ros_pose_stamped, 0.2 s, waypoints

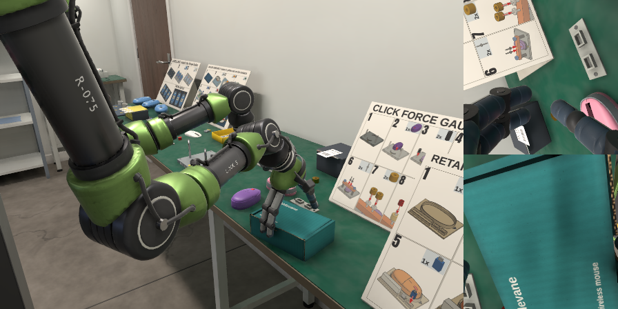R 526 73 53, 10 3 -99, -97 -23 -10, 126, tips 0 -77 145, 12 75 146, -12 76 145. L 600 232 123, 77 -22 -60, -52 33 -79, 18, tips 0 18 145, 12 -17 147, -12 -17 147. Base. Camera 154 -615 505, 30 89 -35, 94 -33 -5
right_pose: {position: {x: 0.5256, y: 0.0726, z: 0.0530}, orientation: {x: -0.785, y: 0.617, z: -0.031, w: 0.042}}
right_gripper: {position: 0.1261}
right_thumb: {thumb_x: 0.0000, thumb_y: -0.0766, thumb_z: 0.1447}
right_index: {index_x: 0.0115, index_y: 0.0753, index_z: 0.1455}
right_middle: {middle_x: -0.0115, middle_y: 0.0763, middle_z: 0.1453}
left_pose: {position: {x: 0.5996, y: 0.2321, z: 0.1231}, orientation: {x: -0.473, y: 0.758, z: -0.332, w: 0.301}}
left_gripper: {position: 0.0178}
left_thumb: {thumb_x: 0.0000, thumb_y: 0.0181, thumb_z: 0.1453}
left_index: {index_x: 0.0115, index_y: -0.0168, index_z: 0.1468}
left_middle: {middle_x: -0.0115, middle_y: -0.0167, middle_z: 0.1466}
base: {forward: 0.0000, left: 0.0000, turn_left: 0.000}

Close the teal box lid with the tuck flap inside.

right_pose: {position: {x: 0.5451, y: 0.0773, z: 0.0535}, orientation: {x: -0.785, y: 0.617, z: -0.031, w: 0.043}}
right_index: {index_x: 0.0115, index_y: 0.0754, index_z: 0.1455}
right_middle: {middle_x: -0.0115, middle_y: 0.0758, middle_z: 0.1455}
left_pose: {position: {x: 0.6581, y: 0.2769, z: 0.1225}, orientation: {x: -0.563, y: 0.675, z: -0.330, w: 0.344}}
left_gripper: {position: 0.0185}
left_thumb: {thumb_x: 0.0000, thumb_y: 0.0185, thumb_z: 0.1457}
left_index: {index_x: 0.0115, index_y: -0.0170, index_z: 0.1467}
left_middle: {middle_x: -0.0115, middle_y: -0.0168, middle_z: 0.1465}
base: {forward: 0.0000, left: 0.0002, turn_left: 0.000}
